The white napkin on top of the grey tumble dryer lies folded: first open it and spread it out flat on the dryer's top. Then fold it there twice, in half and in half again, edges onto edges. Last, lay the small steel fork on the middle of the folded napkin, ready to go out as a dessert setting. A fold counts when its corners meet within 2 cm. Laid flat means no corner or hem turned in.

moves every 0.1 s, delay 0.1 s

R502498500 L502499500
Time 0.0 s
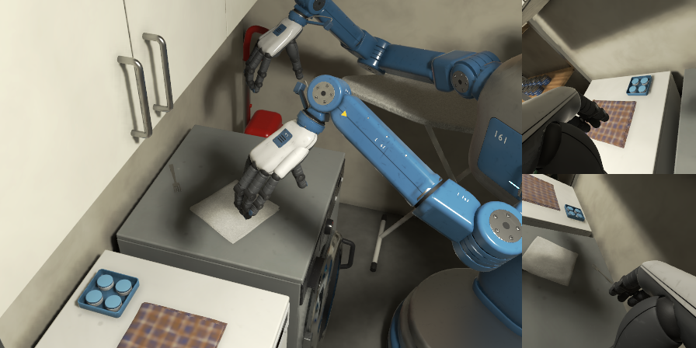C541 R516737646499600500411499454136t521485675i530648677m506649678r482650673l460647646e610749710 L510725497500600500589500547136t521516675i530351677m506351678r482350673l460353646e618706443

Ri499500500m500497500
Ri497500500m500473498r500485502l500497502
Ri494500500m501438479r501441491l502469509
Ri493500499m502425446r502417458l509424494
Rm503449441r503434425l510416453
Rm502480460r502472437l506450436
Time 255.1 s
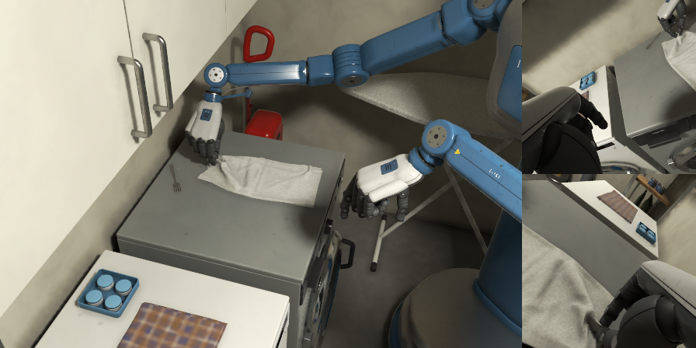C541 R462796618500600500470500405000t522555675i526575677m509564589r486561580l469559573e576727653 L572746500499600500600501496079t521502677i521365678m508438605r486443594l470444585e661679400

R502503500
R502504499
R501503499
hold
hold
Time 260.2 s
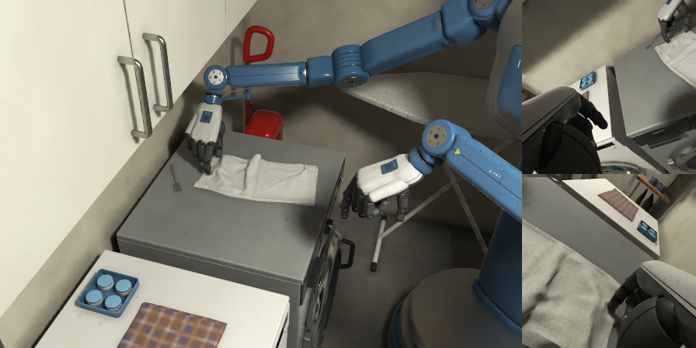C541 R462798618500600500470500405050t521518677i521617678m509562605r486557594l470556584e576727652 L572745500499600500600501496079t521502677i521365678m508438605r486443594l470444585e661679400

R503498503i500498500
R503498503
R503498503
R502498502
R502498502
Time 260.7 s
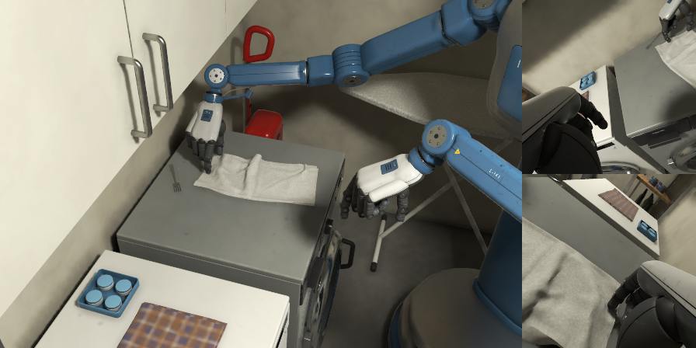C541 R462798620500600500470500405053t521516677i522618678m509562605r486557594l470556584e577727654 L572745500499600500600501496079t521502677i521365678m508438605r486443594l470444585e661679400

R502498502
R503498503
hold
R502498501
hold
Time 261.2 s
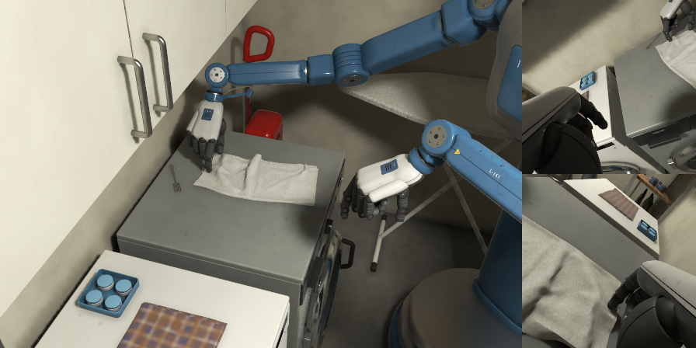C541 R463798622500600500470500405053t521516677i522618678m509562605r486557594l470556584e577727654 L572746500499600500600501496079t521502677i521365678m508438605r486443594l470444585e661679400

hold
hold
R502499500499500501500
R502500500498500501500
hold
hold
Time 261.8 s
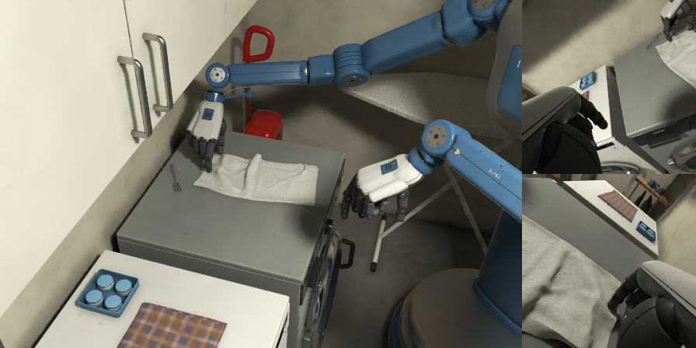C541 R463798622499600498470498405053t521516677i522618678m509562605r486557594l470556584e577728654 L572745500499600500600501496079t521502677i521365678m508438605r486443594l470444585e661679400

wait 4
R502499500
R502500500
R502501500
hold
R502501499
Ri500499500
Ri499499500
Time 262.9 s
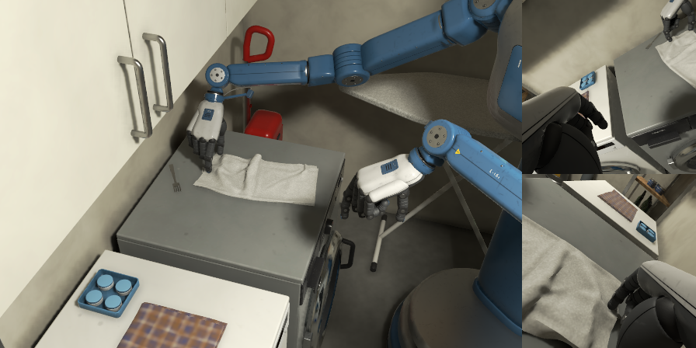C541 R462799622500600499470499405053t521515677i522618678m509562605r486557594l470556584e577727654 L572745500499600500600501496079t521502677i521365678m508438605r486443594l470444585e661679400

R502501500
hold
R501501500499497500500t499501500
R499501500499493501500
R498502500499492501500
R498501500500492500500
R498501500500491500500i501500500
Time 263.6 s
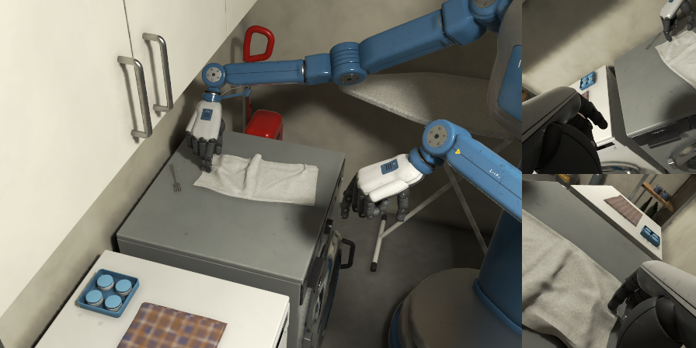C541 R461799622499600498477498403052t523516677i521617678m509562605r486557594l470556584e573724651 L572745500499600500600501496079t521502677i521365678m508438605r486443594l470444585e660679400

R498501500499491501500
R499500501499491501500
R500500500499492500500t497500500i500501500
R501500499499495500500
hold
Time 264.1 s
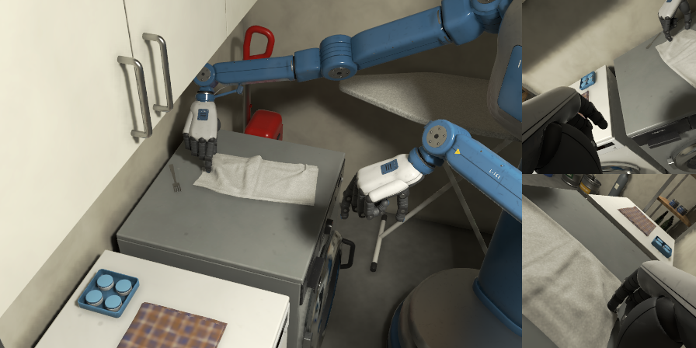C541 R459798622499600498492498400052t522516676i522617678m509562605r486557594l470556584e563714643 L572745500499600500600501496079t521502677i521365678m508438605r486443594l470444585e660679401

hold
hold
R505488500500501500500 L493500509501501499500t500497500i500503500
R506476500500503500500 L484500517502501499500t500494500i500507500
R508472502499507500500t501500500 L481500522502501499500t500491500i500509500
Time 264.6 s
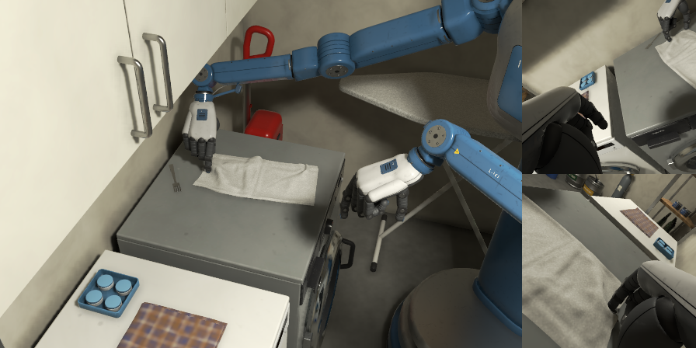C541 R459797622500600499493499400052t520516676i522617678m509562605r486557594l470556584e564714643 L571746501499600501600501495078t521501677i521366678m508438605r486443594l470444585e659679401

R512473502498511500500 L482499521502502500500t500490500i500510500
R514474502498513501500 L483500520503502500500t500489500i500510500e480502516
R516473502497516500500 L481500522503501500500t500490500i500510500e477502519
R518473502496519500500 L477500526503501500500t500490500i500510500e474505523
R521472501496521500500e533524520 L473501530504502500500t500490500i500510500e473506526
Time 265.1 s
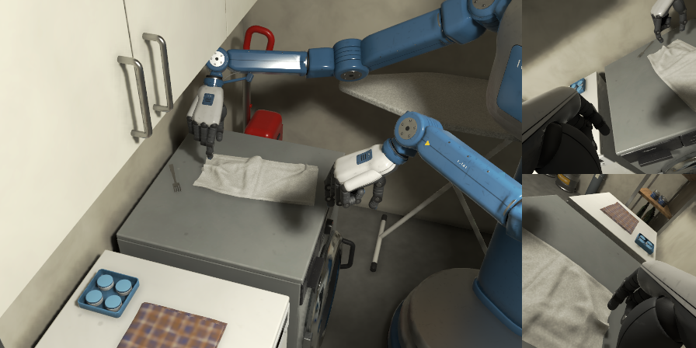C541 R464783623499600498473497404052t521516676i522617678m509562605r486557594l470556584e579726660 L560746513502600505600498492054t521485677i521383678m508438605r486443594l470444585e647681410

R524468502495524499500e536531508 L467500536504503500500t500490500i500511500e470506531
R527465503495528499500e538531506 L462501540505503500500t500491500i500511500e467508537
R529466504495531498500e538526509 L460502543505503501500t500491500i500511500e467509541
R530470502494531497500 L459504544505502501500t500490500i500506500e468509544
R531477501494531497500 L459506545505502501500t500496500i500506500e470511547
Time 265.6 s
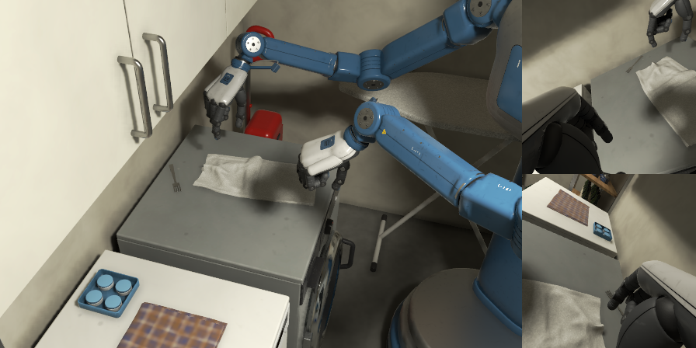C541 R477767624496599490431490428052t521516676i522617678m509562605r486557594l470556584e601741669 L541748534506599512599496487030t521470677i521399678m508438605r486443594l470444585e631683428

R531483501495530497500 L459508544505502502500t500496500e473511548
R531489500494530496500 L460509543504501502500t500498499i500504499
R531492499494529495500 L461508541504501502500t501491498i501509498m500500497r500500497l500500497
R529494500495526495500e520520480 L464507538504501502500t500498500i499500500m500500501r500500501l501500500
R526495500496523495500 L468506534504500503500t500498500i500502500m500500501r500500501l501500500
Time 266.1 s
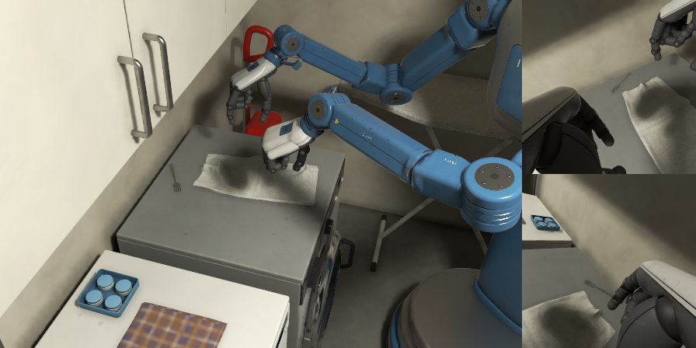C541 R493759624493598480403489479052t521516676i522617678m509562605r486557594l470556584e621755667 L519753558510598519598494482018t522462676i522407677m509438604r486443593l470444584e616687455

R522496499496520495500 L473505529503500503500t499503501i499497501m500500502l500500501
R519496499497517496500 L477505524502500503500
R516497499498513496500 L482503519502500503500e493503532
R512497499499510496500 L487502514e495501525
R507497500500506498500 L493500507501499502500e498501515
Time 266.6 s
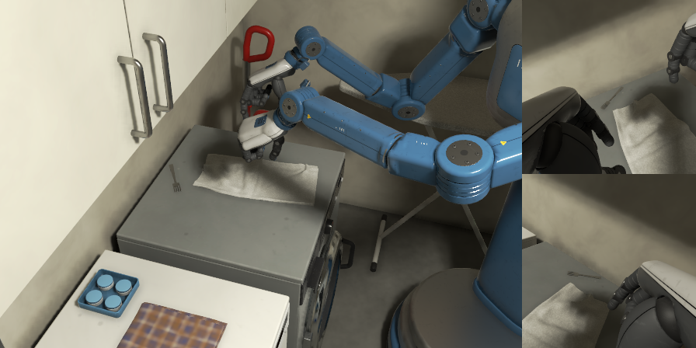C541 R504757624491596475401495515052t521516676i522617678m509562605r486557594l470556584e630762657 L504756574510597524598495479019t521462677i522405678m509439605r486443594l469445584e610690476

hold
hold
Li500500499
R501499499 L502499500m499499501
R501503500e496503499 L501503500e500506506
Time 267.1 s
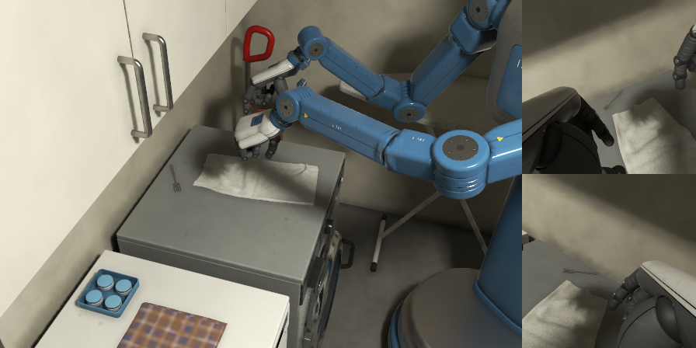C541 R505757624491596475402497520052t521516676i522617678m509562605r486557594l470556584e630763656 L502756576509597524598496480019t521462677i522405678m509439605r486443594l469445584e609690479

R502510500e497511499 L501510500e500513506
R502518500e497518499 L502518500i500500501e500521505
R501523499e499521499 L502523500e500525505
R501524499e499521499 L502524499e500525505
R502522499e499521499 L501522499i500501500m499500500e500523505
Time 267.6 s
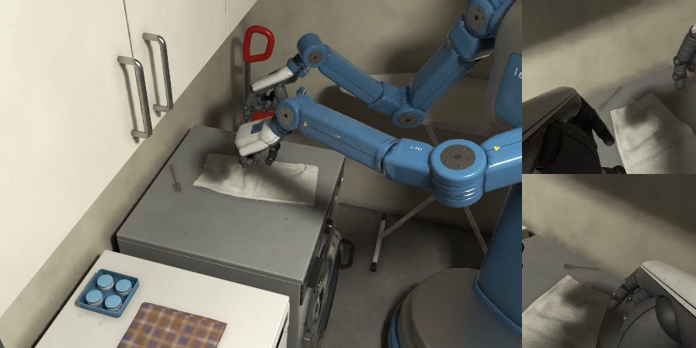C541 R505765624492597475402497520052t521516676i522617678m509562605r486557594l470556584e630770656 L502764576509597524598496480020t521462677i522404678m508438606r486443594l469445584e610697479

R502520500e498521499 L502520500e499523505
R502519500e497521499 L502519500i501500500e499522505
R501520500e497521499 L502520500m499500500e499523505
R501520499e497521499 L501519499e500523505
R501516499e495519500 L502516499i501500500m499500500e499520504
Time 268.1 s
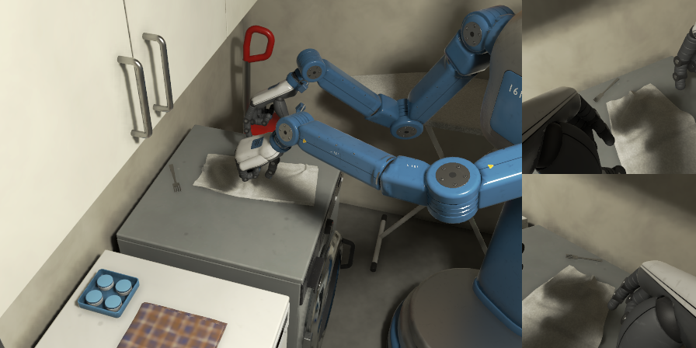C541 R505777624492596475402497520052t521516676i522617678m509562605r486557594l470556584e630782656 L502777576508597524598497480020t521462677i524405679m507438606r486443594l469445584e610709479

R502508500e494514500 L502508500m499500500e499513503
R502500500e495505500 L502501500i501500500m499500500
Li499500499m499500500
Li499500499
Lm499500500
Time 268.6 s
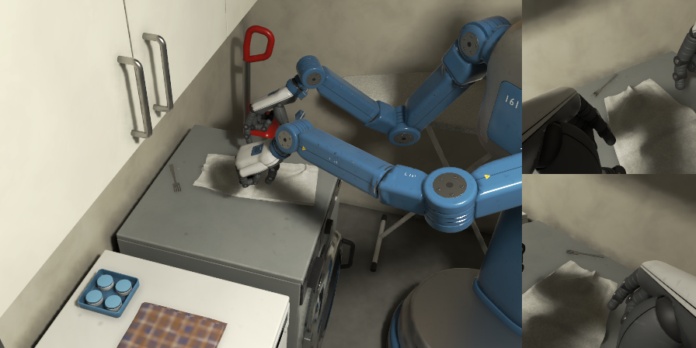C541 R505781624491596475402497520052t521516676i522617678m509562605r486557594l470556584e629788656 L502781576508597524598497480019t521462677i525406678m506438606r486443594l469445584e609715479

Li500499500
R497499499500497500500t501504500i500497500 Lm499500500
R491497498502491501500t501505500i500495500 Li500499500m498500500
R485495498504485503500t500505500i500495500 Li500499500
R481494498504481504500t500504500i500495500 Li500499500
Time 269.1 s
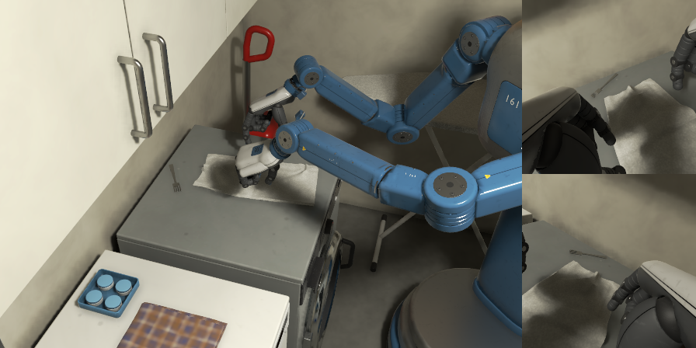C541 R503782623493597476401496514048t521519676i522614678m509562605r486557594l470556584e627787658 L502781576508597524598497480019t521462677i526406678m505438606r486443594l469445584e609715479

R478494497505478504500t500502500i500497500 Li500499500m498500500
R474493496505475504500t501510499i501490499m500500497r500500497l501500498 Li500499500
R471493495505472504500t500501500i500499500m499500500r499500500l500499500 Li500499500
R469494494505470504500m500500501 Li500499500m498500500
R468496494505469504500 Li501500500
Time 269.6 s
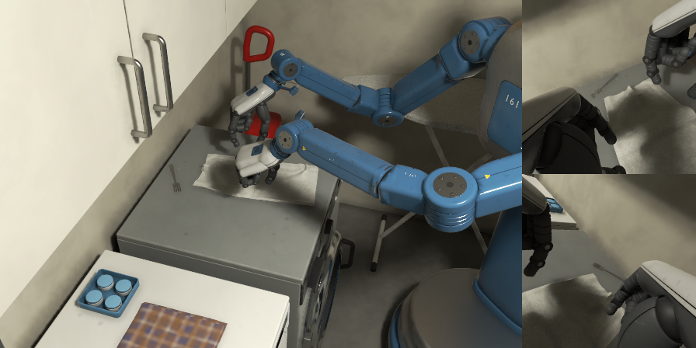C541 R490780622497599484405492470035t522527676i522605678m509562604r486557592l470556583e613775668 L502782576508597524598497480020t521462677i528405678m503438606r486443594l469445584e609715479

R468498493504469504500e457472497 Lm498500500
R470501492503470504500
R472503490502472503500e458471488 Lm498500500
R473503490502474502500e458468486
R475504492502476502500
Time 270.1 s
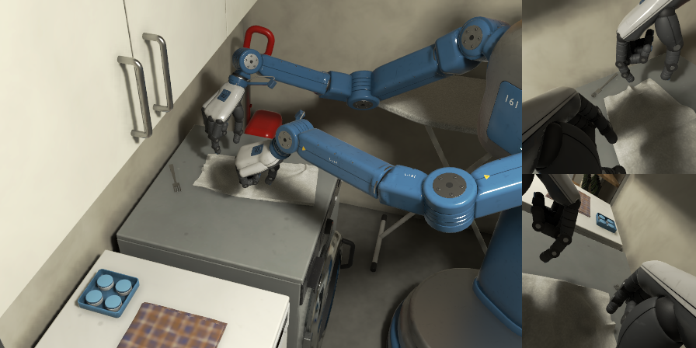C541 R474781619499600493433494426041t522524676i522609678m509562606r485557594l469555584e591758668 L502782576508597524598497480020t521462677i530405678m501438605r486443594l469445584e609715479

R477507492502477502500 Li499500500
R479512492502479502500
R481518492502481501500
R488522494501487501500 Lr499500500
R496523497501494501500
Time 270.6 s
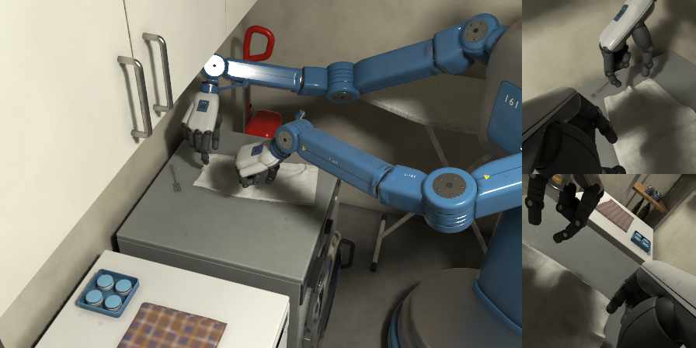C541 R460787615501600497472498404041t522524676i522609678m509562606r485557594l469555584e571743655 L502782576508597524598497480020t521462677i530404678m501439605r486443594l469444584e609715479

R502521500
R503515500 Ll501500500
R502508500 L502498500
hold
Lr499500500
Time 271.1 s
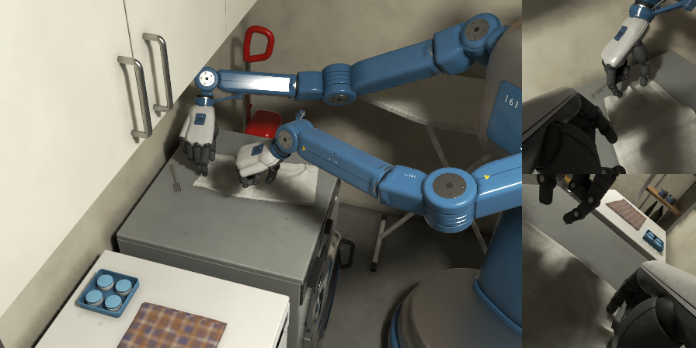C541 R458798615501600498481498402041t522524676i522609678m509562606r485557594l469555584e569743651 L502781576508597524598497480020t521462677i530404678m501439605r485443594l469444585e609715479

hold
R502498500
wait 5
L502498499
hold
hold
hold
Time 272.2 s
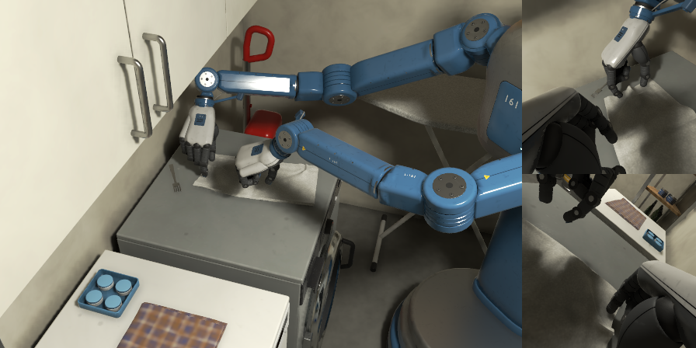C541 R458798614500600499480499402041t522524676i522609678m509562606r485557594l469555584e569743651 L502781576508597524598497480020t521462677i530404678m501439605r484443594l469444585e609715479

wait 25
R502499499
R502500499
R502501500
R502502500t500501500
hold
hold
hold
Rt500496501i500504500
Rt499491501i499508500
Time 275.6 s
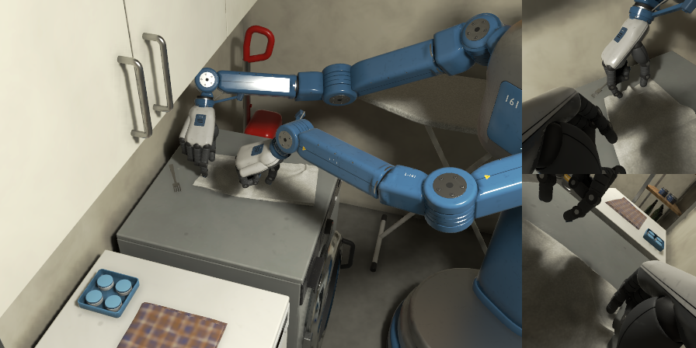C541 R458799614500600499480499402040t522524676i522609678m509562606r485557594l469555584e569743650 L502781576508597524598497480020t521462677i530404678m501439605r484443594l469444585e609715479

Rt499486500i499513499
Rt499482500i500511500
Rt500481499i500509500
Rt500485499
Rt500488499i500504500
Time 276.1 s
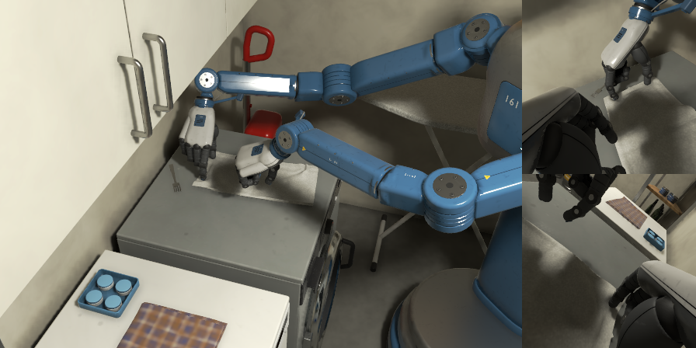C541 R458799614501600499480499402063t521508677i521623678m509562606r485557594l469555584e569743650 L502781576508597524598497480020t521462677i530404678m501439605r484443594l469444585e609715479

Rt501493499
Rt501497499
Rt501503500i501497500m500500499
Rt501509501i501493500m500500496r500500497l501501497
Rt500513501i500490500m500499495r500500496l502501496
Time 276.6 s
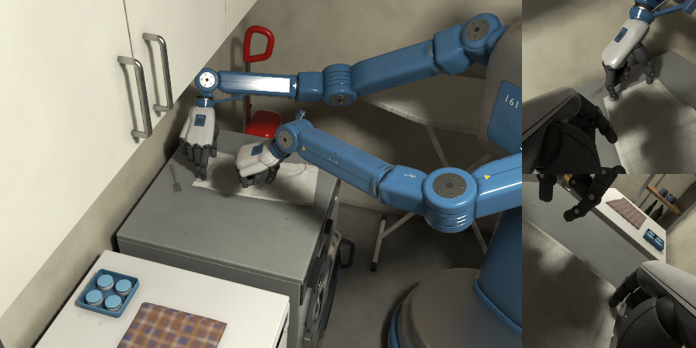C541 R458799615500600499480499402070t521501676i522623678m509562605r485557594l469555584e569743651 L502781576508597524598497480020t521462677i530404678m501439605r484443594l469444585e609715479

R502502499t500511501m500500495r500500496
Rt500508500m500500495r500500496l501501496
R502502499i500497500m500500496r500501496
R502502500i500498500m500501497l500501498
Rt500503500i500498500m500501500r500501499
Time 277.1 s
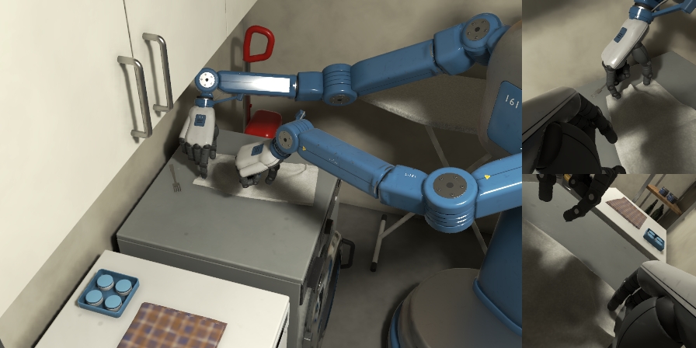C541 R458799614500600499480499402056t521512676i521615678m509562596r486558586l470557578e569743650 L502781576508597524598497480020t521462677i530404678m501439605r484443594l469444585e609715479

Rm500500502r500500501l500500502
Rm500500504r500500502l500499503
Rm500500504r500500503
Rr500500503l501499502
Rt500502500m500500502l501500502
Rm500500502r500500502l501500502
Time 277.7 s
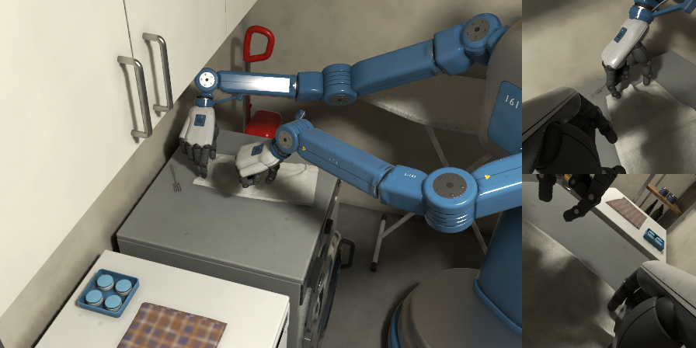C541 R458799614500600499480499402055t521512676i521615678m509562601r486558589l469556580e569743650 L502781576508597524598497480020t521462677i530404678m501439605r484443594l469444585e609715479

hold
hold
Rm500500501
Rr500500501
Rl500500501
hold
Ri500499500
hold
Rm500500501
hold
hold
hold
hold
hold
hold
hold
hold
hold
hold
hold
hold
hold
hold
hold
hold
hold
hold
hold
hold
hold
hold
hold
hold
hold
hold
hold
hold
hold
hold
hold
hold
Lr499500500
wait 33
R502501499
hold
R503501500499500501500
R503500500
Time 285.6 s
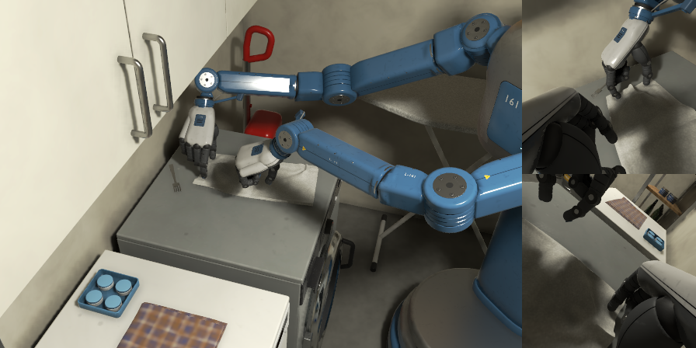C541 R458799614500600499480499402055t521512676i521615678m509562604r486558592l470556584e569743650 L502781576508597524598497480020t521462677i530404678m500439605r483443594l469444585e609715479

Ri500499500
hold
hold
Ri500499500
hold
hold
Rt500502500
hold
hold
Ri500499500
hold
hold
Rt500502500
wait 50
R502501499500500500500
hold
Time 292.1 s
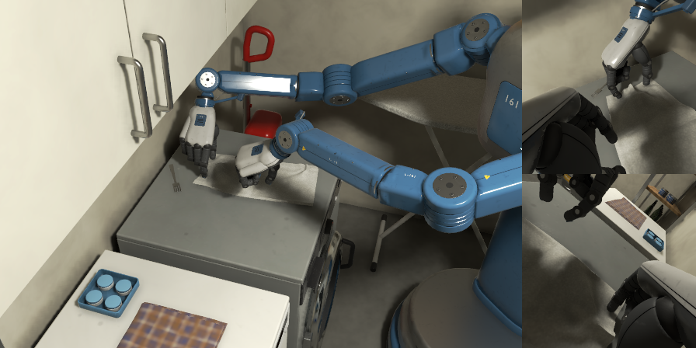C541 R458799615500600499480499402053t521513676i521613678m509562604r486558592l470556584e569744651 L502781576508597524598497480020t521462677i530404678m500439605r483443594l469444585e609715479

R502501499500500500500i500499500
Rt500502500
hold
hold
Rt500502500
hold
hold
Ri500499500
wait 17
Rt500498501i500504501
Rt500491501i500513501m500500501r500499501
Rt500486500i500520500l500499501
Rt500487500i500518499
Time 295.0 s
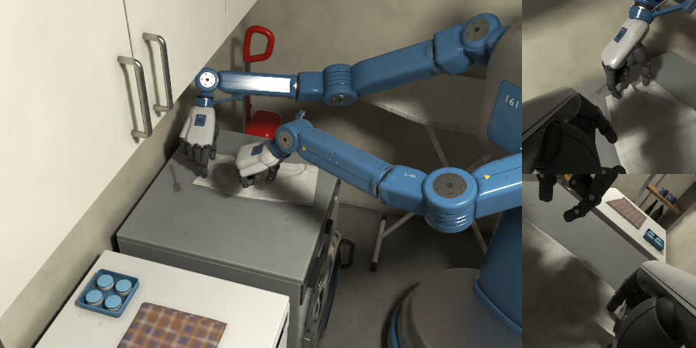C541 R458799614500600499480499402053t521514677i521613679m509562604r486558593l470556584e569744651 L502781576508597524598497480020t521462677i530404678m500439605r483443594l469444585e609715479

Rt501491499i501512498
Rt501492499i500510498l501500500
Rt501492499
Rt501492499i500508499
hold
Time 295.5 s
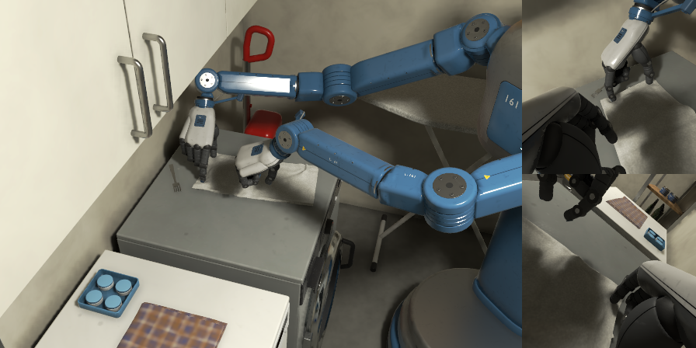C541 R458799614500600500480500402075t521501677i522633678m509562605r486557593l470555584e569744651 L502781576509597524598497480020t521462677i530404678m500439605r483443594l469444585e609715479

hold
R502500500i499500500
Rt500500501i500499500
Rt500501501i500498501
R502501500t500502501i500497501
Rt500507501i500493502m500500499r500501499l500500499
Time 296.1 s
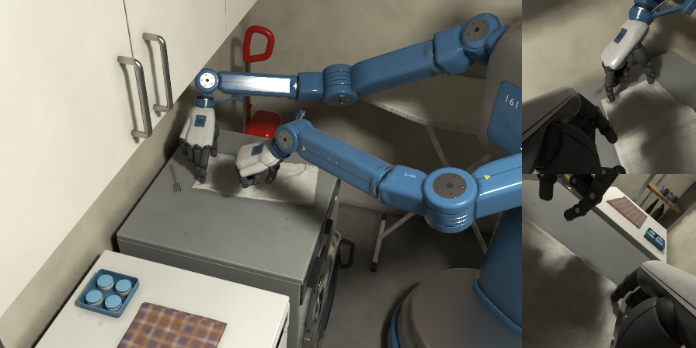C541 R458799614500600500480500402083t522496677i521637678m509562605r486557593l470555584e569744651 L502781576508597524598497480020t521462677i530404678m500439605r483443594l469444585e609715479

Rt500514501i500486502m500500496r500501497l500501497
Rt500522501i501479501m500499495r500500496l501501496
Rt500523501i501478501m500500495r500500496l501501496
R502502500t501515500i501487500m500500495r500500496l501501496
Ri500495499m500500496r500500496l501501497
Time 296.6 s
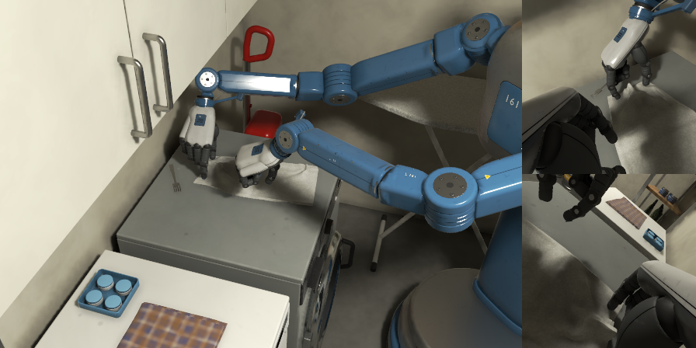C541 R458798614500600499480499402055t521513678i522617679m509562600r486557589l470556580e569743651 L502781576508597524598497480020t521462677i530404678m500439605r483443594l469444585e609715479

R502502500t500509498i500493498m500500496r499501496l500501497
Rt500507498m500500496r499501496l500501497
R503501499t500505499m500500496r500501496l500501497
Rt500502500i500497500m500501498r500502498l500500499
Ri500498500m500501502r500501501l500499501
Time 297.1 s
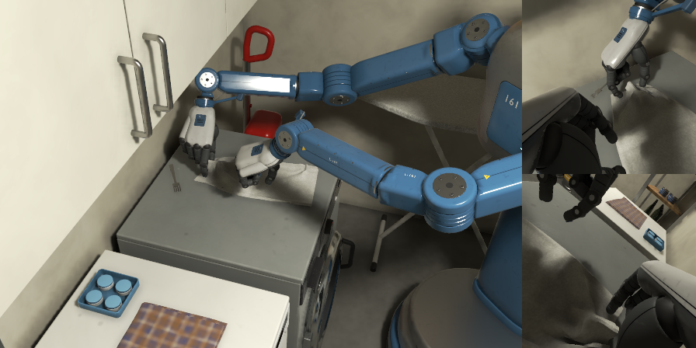C541 R458799614500600499480499402038t521526676i522607678m509562592r486558582l470558574e569744651 L502781576509597524598497480020t521462677i530404678m500439605r483443594l469444585e609715479

Rm500500504r500500504l501499503
Rm500499505r500499505l501499504
Rm500499505r500499504l501499504
Rm500500504r500499503l500499503
Rm500500503r500500503l500499503
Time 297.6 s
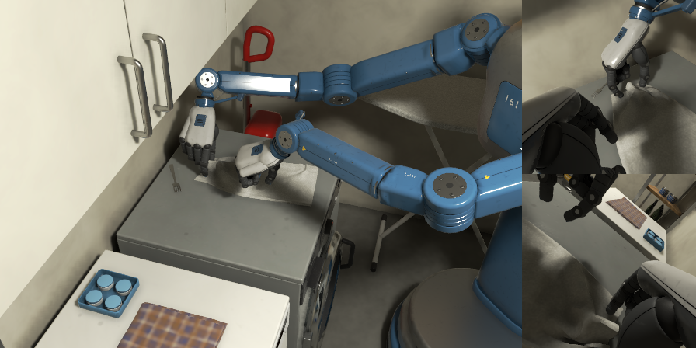C541 R458799614500600499480499402037t521526676i522606678m509562599r486558588l470556580e569744651 L502781576508597524598497480020t521462677i530404678m500439605r483443594l469444585e609715479

Rm500500503
Rr500500502
Rm500500502l501500501
hold
Rr500500501
Rm500500501l500500501
hold
hold
hold
hold
hold
hold
hold
Rr500500501
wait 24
Rt500487500i504509500
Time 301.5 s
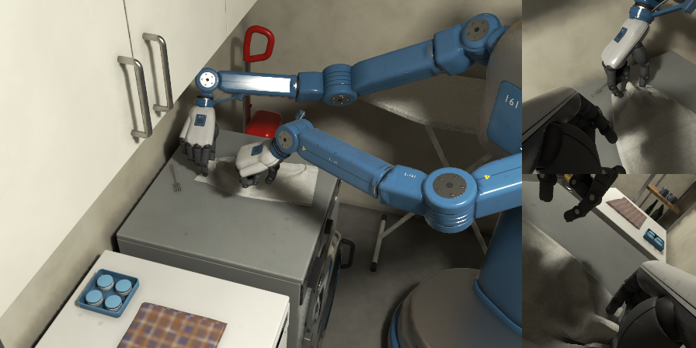C541 R458799614500600499480499402037t521526676i522606678m509562604r486558593l470555583e569744651 L502781576508597524598497480020t521462677i530404678m500439605r483443594l469444585e609715479

Rt499479499
Rt498481499i504509500
Rt499492499i505505500
Rt500504501
Rt500507501
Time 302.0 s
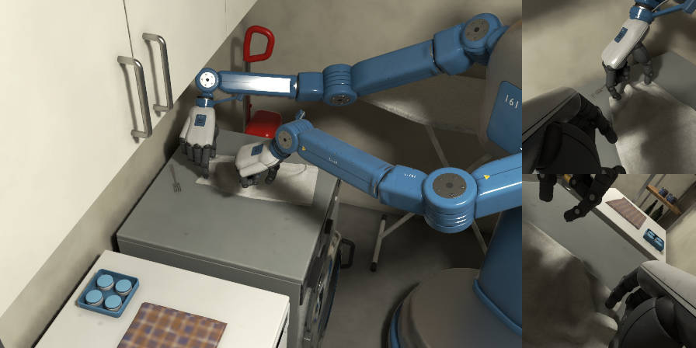C541 R458799614500600499480499402061t519506675i527616678m509562604r486558593l470555583e569744651 L502781576509597524598497480020t521462677i530404678m500439605r483443594l469444585e609715479

Rt500507501
hold
Rt501507500
Rt502509500
Rt503509500
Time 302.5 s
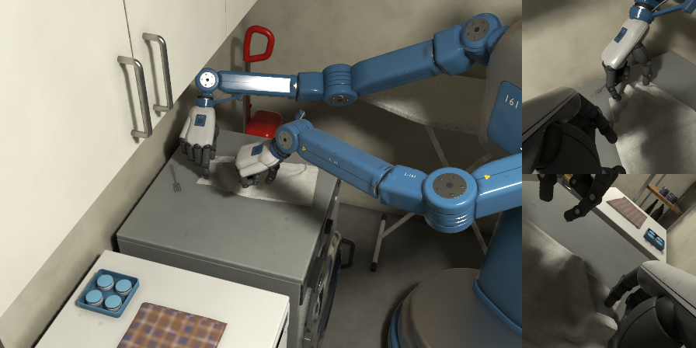C541 R458799614500600499480499402055t519513676i530618678m509562604r486558593l470555583e569744651 L502781576508597524598497480020t521462677i530404678m500439605r483443594l469444585e609715479

hold
Rt502502501
Rt501496501
Rt500491501
Rt500486500
Rt500486499
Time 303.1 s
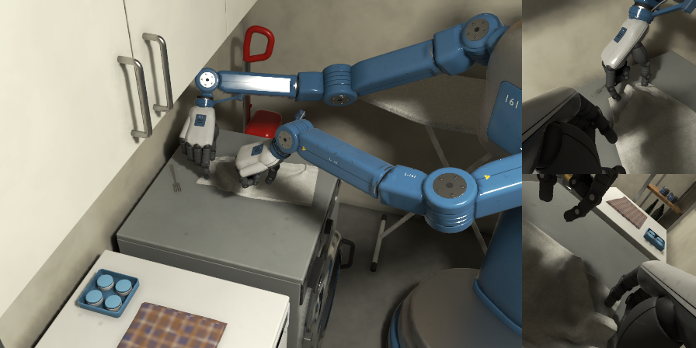C541 R458799614500600500480500402050t521519677i530618678m509562604r486558593l470555583e569744651 L502781576508597524598497480020t521462677i530404678m500439605r483443594l469444585e609715479

Rt499495499
R502500500t499505499
Rt499508500
Rt499507500
hold
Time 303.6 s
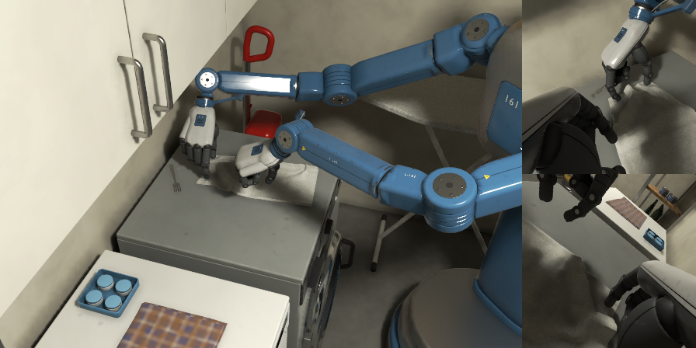C541 R458799614500600499480499402059t520510676i530618678m509562604r486558593l470555583e569744651 L502781576509597524598497480020t521462677i530404678m500439605r483443594l469444585e609715479

hold
R502500500500500500500
Rt500503500
Rt500502500
hold
R502500499
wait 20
R501500500500503500500
R500501500500505500500
